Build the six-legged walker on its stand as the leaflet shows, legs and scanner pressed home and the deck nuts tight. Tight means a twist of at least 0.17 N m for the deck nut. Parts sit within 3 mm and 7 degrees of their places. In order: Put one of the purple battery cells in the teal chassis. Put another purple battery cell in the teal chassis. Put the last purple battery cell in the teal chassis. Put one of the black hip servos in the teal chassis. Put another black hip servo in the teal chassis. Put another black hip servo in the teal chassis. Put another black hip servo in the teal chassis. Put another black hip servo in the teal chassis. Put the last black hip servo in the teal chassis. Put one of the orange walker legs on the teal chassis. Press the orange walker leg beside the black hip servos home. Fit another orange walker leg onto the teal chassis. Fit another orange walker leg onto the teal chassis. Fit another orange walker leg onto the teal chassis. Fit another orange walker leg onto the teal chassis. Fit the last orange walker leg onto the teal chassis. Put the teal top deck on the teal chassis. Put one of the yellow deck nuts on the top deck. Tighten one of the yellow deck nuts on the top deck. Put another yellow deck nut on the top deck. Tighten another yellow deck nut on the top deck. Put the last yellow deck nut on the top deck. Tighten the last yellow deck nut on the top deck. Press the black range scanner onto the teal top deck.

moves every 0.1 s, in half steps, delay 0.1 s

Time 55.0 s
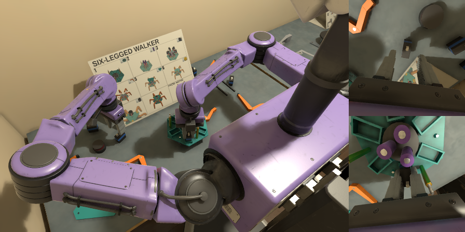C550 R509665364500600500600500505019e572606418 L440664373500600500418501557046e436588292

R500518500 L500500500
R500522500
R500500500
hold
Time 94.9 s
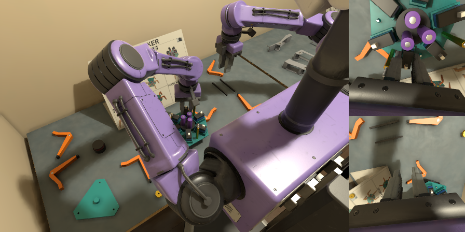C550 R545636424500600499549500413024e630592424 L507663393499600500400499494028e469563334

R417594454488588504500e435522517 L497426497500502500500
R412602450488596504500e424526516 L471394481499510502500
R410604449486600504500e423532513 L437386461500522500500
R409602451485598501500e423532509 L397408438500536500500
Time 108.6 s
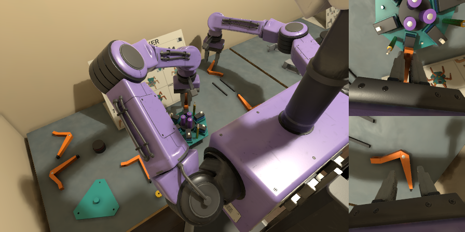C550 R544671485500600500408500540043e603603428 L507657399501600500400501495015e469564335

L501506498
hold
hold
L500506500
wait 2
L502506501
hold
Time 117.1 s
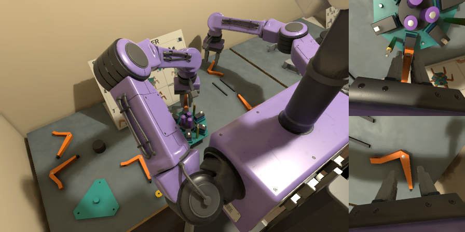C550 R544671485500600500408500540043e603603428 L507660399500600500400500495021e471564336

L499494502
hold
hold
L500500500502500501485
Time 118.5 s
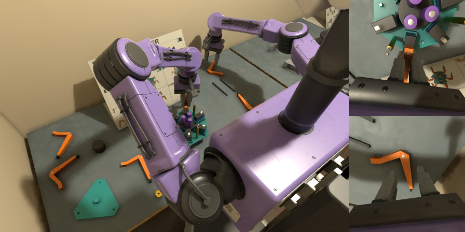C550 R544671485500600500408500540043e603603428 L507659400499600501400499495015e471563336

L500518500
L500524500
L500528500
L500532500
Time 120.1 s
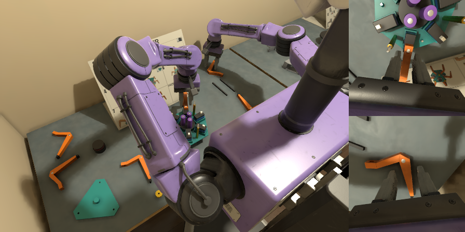C550 R544678485501600500408501540043e603606428 L507656400499600501400499495026e472561334

L500446500
R500504500
hold
R499500502500500500465
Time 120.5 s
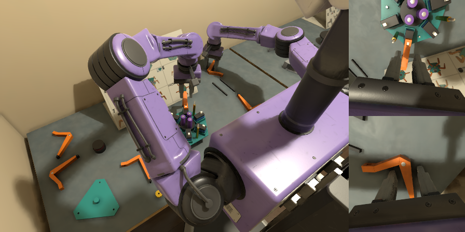C550 R544681485500600500408500540043e602607428 L507646400499600501400499496026e472558331

hold
hold
hold
hold
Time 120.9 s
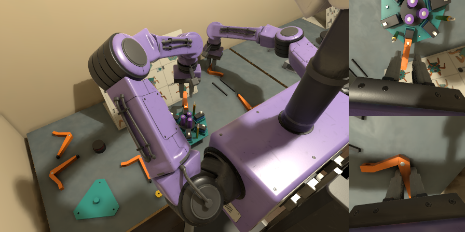C550 R544681485500600500408500540017e602607428 L507646400499600501400499495026e472558331

hold
R502472484495502507500 L530478506500476500518
R501444460486504514500 L562454516500450500500
R503426418469508534500e602478500 L597430526500426500500
R505426379452510553500e632496492 L611424529500416500500
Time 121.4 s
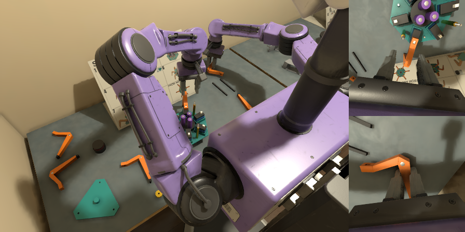C550 R543676481495600496409497541017e606605428 L513642402499600500402500478044e476556332

R502430350439514565500e647512480 L600432525500426500500
R491430340433514570500e636520470 L574450518501444498500
R473428338429514570500e612526465 L541472510501468498500
R452426341427512570500e583530468
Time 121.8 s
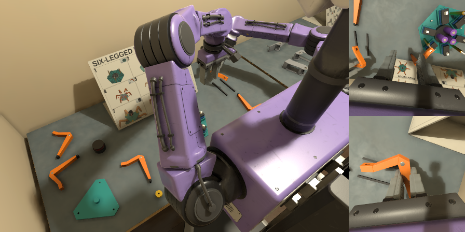C550 R543664457458585467417480552017e629605425 L529630406499600500420499440044e493550334

R432424349425510569500e554540474
R420424359425508567500
R416426377429506564500 L500500500500500500500
R420434395435504558500
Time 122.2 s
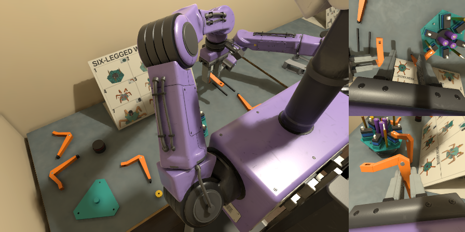C550 R531651431430541442430474567017e640611420 L530630406500600500422500437044e495550334

R432448421448504545500 L498500499
R450462444461502533500
R473480469478502520500
R488490485
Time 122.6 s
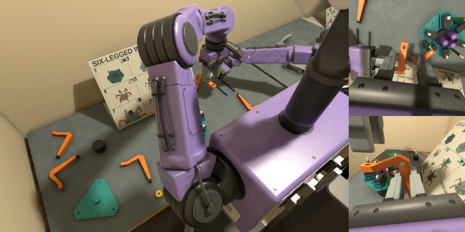C550 R520642417423504436437478575017e638618420 L530630406500600500422500437044e495550334

hold
hold
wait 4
R499500497
hold
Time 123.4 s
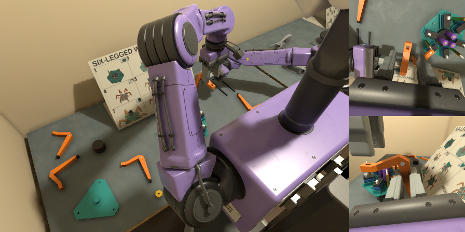C550 R520642416422500437438478576017e637619420 L530630406500600500422500437044e495550334

hold
hold
L500520500
L500540500502498501500
L498552499
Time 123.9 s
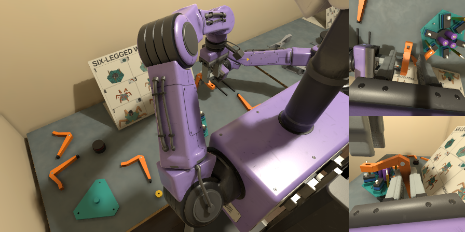C550 R519642416423500437438478576017e637619420 L530630406500600500422500437044e495550334

L500546500
L499528497
hold
L500502500
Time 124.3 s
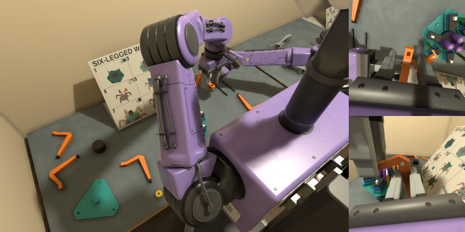C550 R519642416423500437438478576017e637619420 L530638406499600501423500437044e496552336

L500500500500500500463
hold
hold
hold
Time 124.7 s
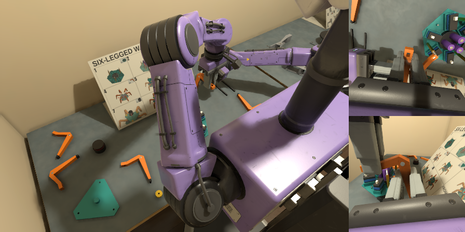C550 R519642416422500437438478576017e637619420 L530639406499600501423500437015e496552336

hold
hold
R500500500500500500519
hold
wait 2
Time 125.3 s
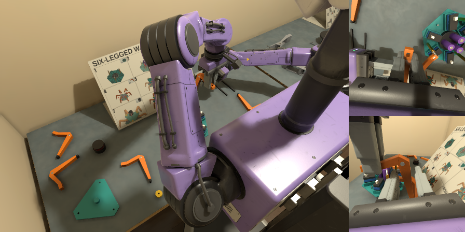C550 R519642416423500437438478576036e637619420 L530639406499600501423500437015e496552336

R511500506504500499500
R532500518511500498500
R544504524533498497500
R543508522560494492500
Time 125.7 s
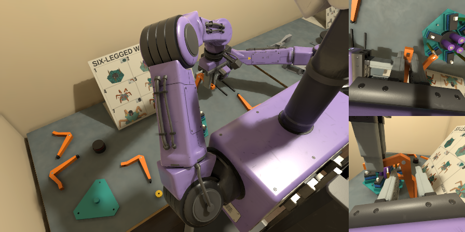C550 R522642418422503437438476575036e638618420 L530639406500600501423500437015e496552336

R535512515582488489500e526462492 L500482500e491496495
R530514511594482486500 L498450499e492488487
R530514511594474486500 L480420491500496500500e483476469
R533512509593468484500 L452404479500490500500e471466450
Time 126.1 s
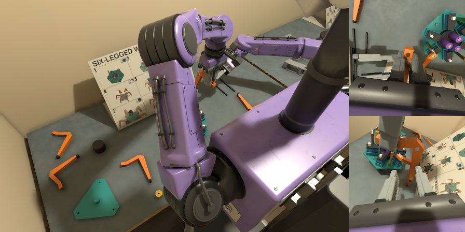C550 R529644421428538441431449551036e643612418 L530634406500600501423500437015e495551335

R535510510590462481500 L418426461500480500500
R535510508586456477500 L387470447498470499500
R535508510581450474500 L371518440498462499500
R536508511576444470500 L366552440498458499500e437490444
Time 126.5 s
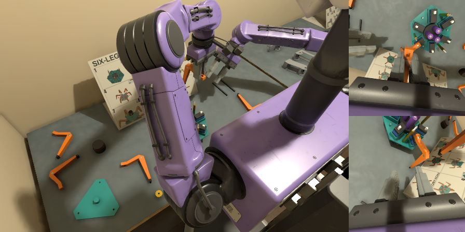C550 R535646422447573457418442503036e644606419 L516624399500600501431501427015e488545325

R536506511573440467500 L378578444498458499500e443500458
R539504510568438463500 L395600450498462499500e450512480
R540502508561434458500 L420612461497472501500e463518502
R541500510556434454500 L449614476
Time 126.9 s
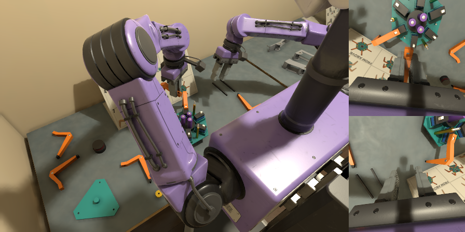C550 R542647424476595480418469453036e639601421 L495638390501600500451500413015e478544317

R533498509544444460500 L474600489
R520498505526466473500 L491578495
L499548497502500501500
hold
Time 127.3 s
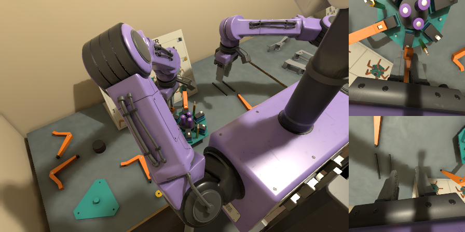C550 R546647426499600500432500427036e631596424 L490654388500600499454499411015e475549322

R501500498 L502506501
hold
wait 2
L499500502
L499502502
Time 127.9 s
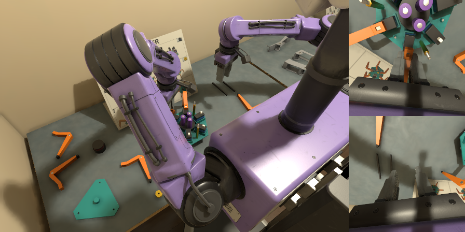C550 R547647425500600501433500426036e630595424 L490656388500600500455500411015e475550323

L500508500
L500512500
L500514500
L500514500
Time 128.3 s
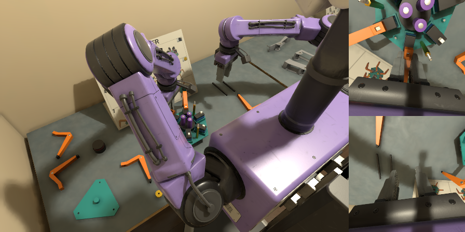C550 R547647425500600500433500426036e630595424 L490657388500600500455500411015e475550324

L500514500
L500514500
L500512500
L500512500
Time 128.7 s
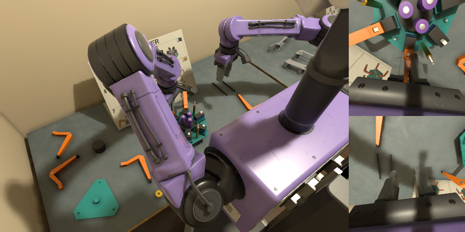C550 R547647425500600500433500426036e630595424 L490660388500600500455500411015e475551326

L501518498
L501522498
L501526498
L501530498
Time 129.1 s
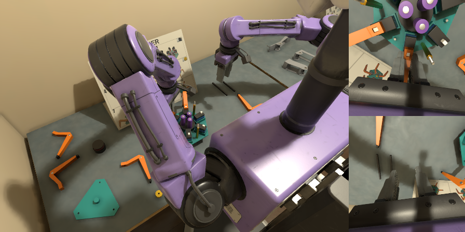C550 R547647425500600501433500426036e630595424 L490660388500600500455500411015e475551326

L499500502
hold
hold
L500502500
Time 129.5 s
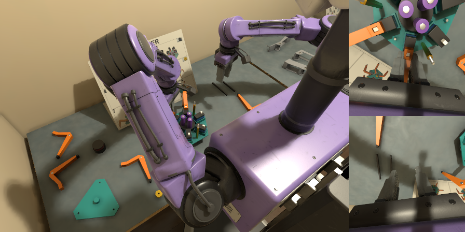C550 R547647425500600500433500426036e630595424 L490660388500600500455500411015e475551326

hold
hold
L501502498500500500511
hold
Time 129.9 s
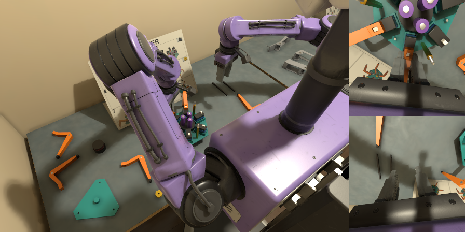C550 R547647425500600501433500426036e630595424 L490660388500600500455500411015e476551326

hold
hold
L500482500500500500518
L497450501
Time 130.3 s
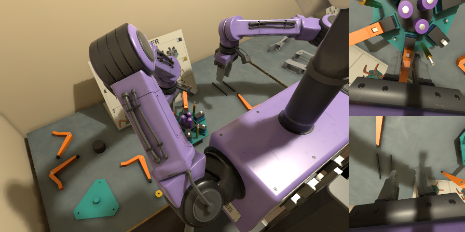C550 R547647425500600500433500426036e630595424 L490660388500600500455500411041e476551326

L481420493500506500500
L450404478500518500500e463476425
L415420459500538500500e436492412
L382460444500558500500e412516407
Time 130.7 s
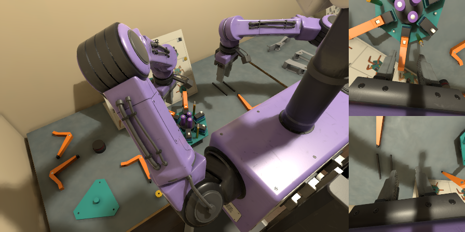C550 R547647425500600500433500426036e630595424 L485647386500600500449500414044e474547319

L362504434498572499500e402540412
L355534430498578499500e398560415
L355548430498580499500e404572417
L358552429499582502500e415578417
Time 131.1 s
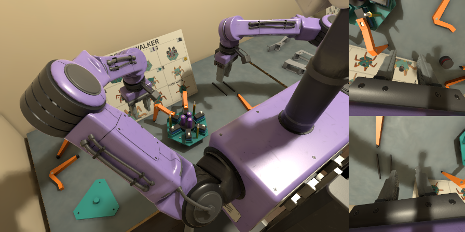C550 R547647425500600500433500426036e630595424 L462647376501600501419501442044e458552303

L356552428499582502500e427582417
L356552428499582502500e439584419
L353552429499580502500e452586426
L355552430499580502500e462584434
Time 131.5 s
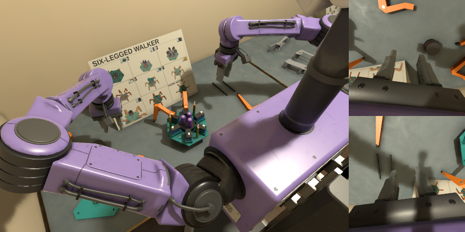C550 R547647425500600500433500426036e631595424 L437655364501600501401501487044e444566288

L355552430499582502500e471578443
L356550428499582502500e477572458
L360550429499580502500e482566468
L368546434499574502500e485558482
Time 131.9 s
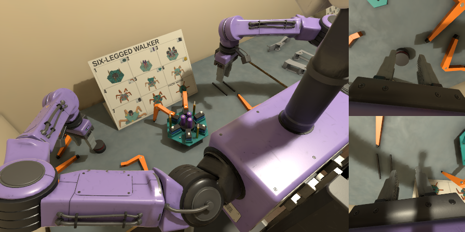C550 R547647425500600501433500426036e631595424 L412664352501600501406501535044e438580278

L387540443499564502500
L412532456499550504500
L440522470499534504500
L467512484
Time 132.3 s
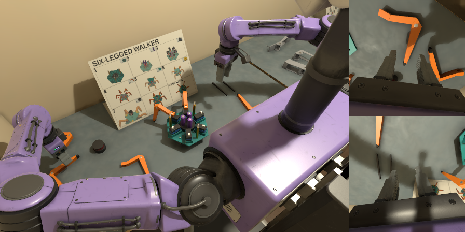C550 R546647425500600501433500426036e630595424 L394670343501600500425501566044e436588275

hold
hold
hold
hold
Re500508500 L503522499e500518500
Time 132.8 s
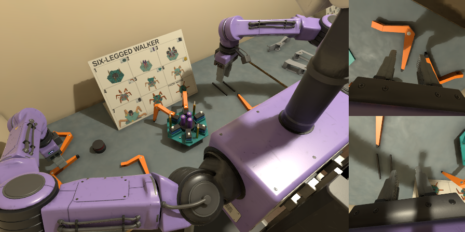C550 R547647425500600500433500426036e630595424 L391671342500600500428500570044e436589276

L503544499
L503556499501502498500
L500546500
L500534500
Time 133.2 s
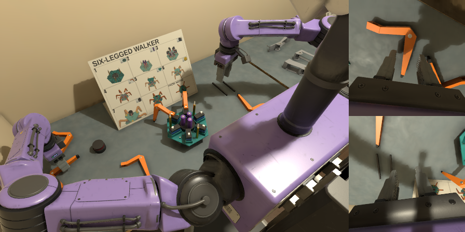C550 R547647425500600500433500426036e630596424 L391678342500600500429500570044e435592277

L500520500
hold
hold
hold
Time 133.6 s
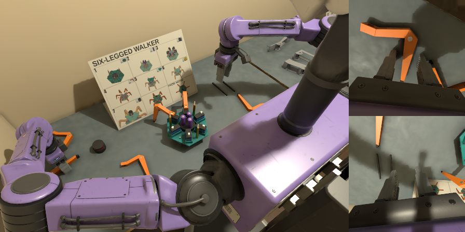C550 R547647425500600500433500426036e630596424 L391681342500600500429500570044e435593278

L502500501500500500464
hold
hold
hold
hold
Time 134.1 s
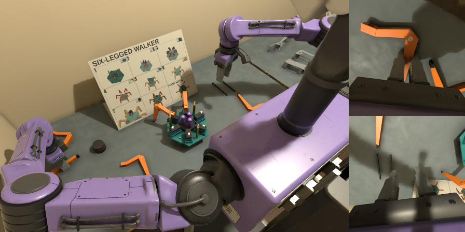C550 R547647425500600500433500426036e630596424 L391682342501600500429500570015e435593278

hold
L506464500
L518430502501494498500
L548410508500470483500
R498498495500496500508 L581420512497442465500
R476490477500472500500 L605438514491422452500e504478499
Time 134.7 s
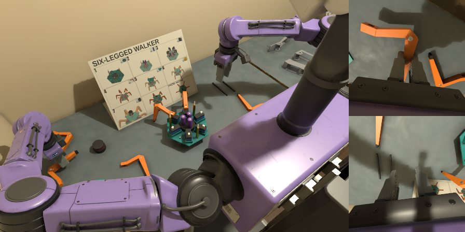C550 R546647425500600500433500426036e630596424 L394673342502600501425501567015e436591275

R452480456500442500500 L619454517485414446500e503482503
R432470436500416500500 L625468519478414443500e503482510
R424466427500404500500 L627474517470414441500e502482511
R422466426500400500500 L627474517464416441500
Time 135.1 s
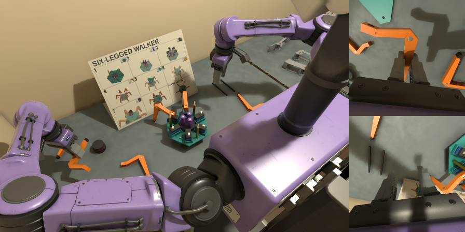C550 R540644419500600500455500411044e623595426 L414664345531595502407529524015e437587274

R422466426500400500500e402496506 L627474519457418440500
R422466426500400500500e400502501 L627474519451424440500
R421466423500400500500e398508496 L627474519445428440500
R421466423499400502500e394508488 L625472519440434441500
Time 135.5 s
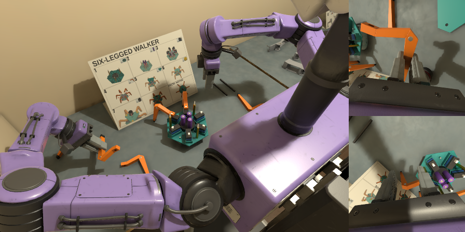C550 R526638406500600501514501401044e607594427 L435660348560580504424558470015e437584277

R421466423499400502500e396508482 L625472519435438439500
R423466424497400501500e397506474 L625470519430444439500
R422466426500398500500e397510468 L623470518426450440500
R420468425500398500500e396510459 L620470519422456439500
